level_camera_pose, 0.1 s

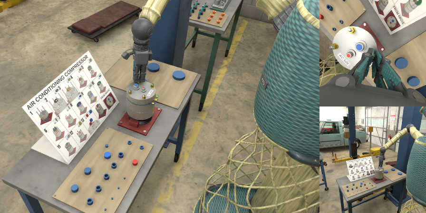R -40 795 1009, -3 100 -9, -22 8 97, 8. Camera 991, 5 69 72, 100 -7 0
R490699502497600491478508597008

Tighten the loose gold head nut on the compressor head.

R490698502497600491522509597000
